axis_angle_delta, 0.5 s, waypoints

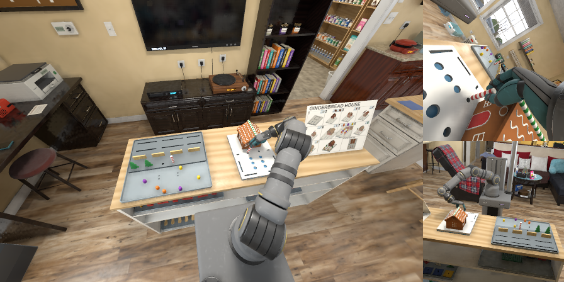R 472 -174 932, 17 33 -93, -11 94 32, 3, tips 14 33 104, 21 51 105, 6 46 105. Base. Camera 16 144 1555, 64 -11 -76, -17 -98 0

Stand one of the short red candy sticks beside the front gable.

position: 0.5 -0.3 -1.0; rotation: -0.07 0.97 0.24 4.2; gripper: 0.0; thumb: 0.2 0.7 -0.2; index: -0.2 -0.8 -0.2; middle: 0.0 0.0 0.0
base: 0.0 0.0 0.0
